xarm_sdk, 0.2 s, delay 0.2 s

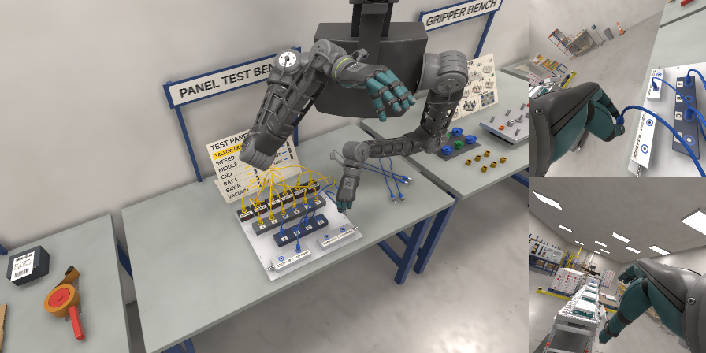R 439 58 738, 47 60 -65, 63 28 72, 96, tips 15 -12 123, 21 106 124, 4 106 125, -13 107 122. L 253 -22 196, 0 0 -100, -99 12 0, 1, tips 14 -36 124, 16 -58 125, 6 -45 62, -10 -43 56. Base. Camera 1067 -33 1109, -70 -24 -68, -25 97 -9
right.set_servo_cartesian([439.4, 58.5, 737.7, 131.8, -14.0, 129.4])
right.set_gripper_position(850)
right.move_thumb(15.0, -12.0, 123.1)
right.move_index(21.1, 105.7, 124.2)
right.move_middle(4.0, 106.2, 125.3)
right.move_ring(-12.5, 106.7, 121.6)
left.set_servo_cartesian([252.7, -21.8, 196.2, -179.9, 0.2, -96.9])
left.set_gripper_position(8)
left.move_thumb(13.8, -35.8, 123.6)
left.move_index(16.3, -58.3, 125.4)
left.move_middle(6.4, -45.2, 62.3)
left.move_ring(-9.9, -42.7, 55.6)
base.move(0.0, 0.0, 0.0)

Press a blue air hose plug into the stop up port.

right.set_servo_cartesian([439.0, 58.6, 737.7, 131.8, -14.0, 129.4])
left.set_servo_cartesian([311.7, -94.1, 197.4, -180.2, -14.8, -105.9])
left.set_gripper_position(0)
left.move_thumb(20.4, -66.7, 108.6)
left.move_index(22.4, -26.4, 108.6)
left.move_middle(6.3, -45.0, 62.6)
left.move_ring(-9.8, -42.2, 55.8)
base.move(0.1, 0.0, 0.0)
